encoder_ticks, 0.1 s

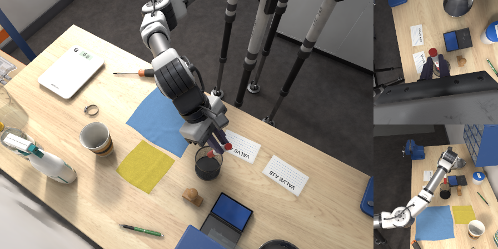R joints -38 96 -66 57 -77 87 -36, 426 663 231, -39 38 -84, 71 70 -1, 15. Torso joints 631. Camera 549 903 855, -7 -45 -89, -98 21 -3
1620,3136,1298,2699,1169,3041,1634,15,631

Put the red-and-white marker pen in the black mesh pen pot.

1633,3114,1289,2724,1161,3024,1634,0,631
